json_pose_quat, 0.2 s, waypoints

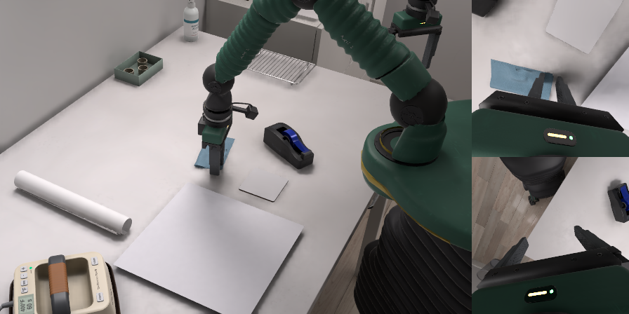R 381 2 222, 0 0 -100, 0 100 0, 110. L 366 507 14, 5 -3 -100, -84 54 -6, 28. Base. Camera -776 900 991, 73 -28 -62, -32 -94 5
{"right": {"position": [0.381, 0.002, 0.222], "rotation": [0.000, 0.000, -1.000, 0.001], "gripper": 0.110}, "left": {"position": [0.366, 0.507, 0.014], "rotation": [0.015, -0.478, 0.878, -0.027], "gripper": 0.028}, "base": [0.000, 0.000, 0.000]}

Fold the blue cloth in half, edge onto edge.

{"right": {"position": [0.382, 0.003, 0.221]}, "left": {"position": [0.366, 0.506, 0.011], "rotation": [0.011, -0.474, 0.880, -0.024]}}
